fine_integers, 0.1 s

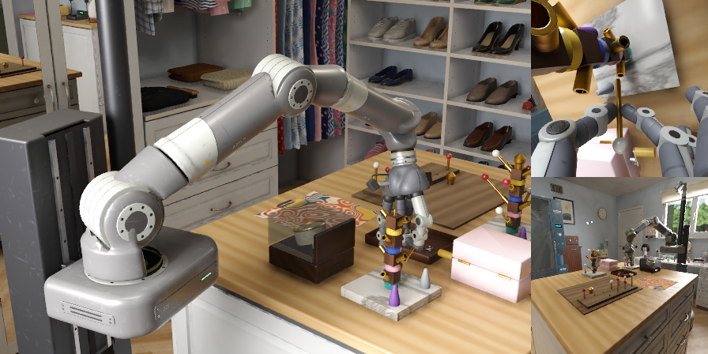R 412 583 110, 27 -27 -92, -71 59 -38, 3, tips 0 -15 175, 30 95 176, 0 11 178, -30 95 177. Base. Camera 847 -915 823, -45 82 -34, 88 47 -2
41174,58295,11014,-12437,26823,-5574,289,0,-1474,17538,3034,9451,17621,0,1145,17834,-3034,9473,17658,0,0,0

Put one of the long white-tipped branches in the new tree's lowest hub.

40947,58335,11079,-12451,26884,-5324,0,0,-791,17287,3034,9456,17615,0,-2,17355,-3034,9467,17663,-5,0,3
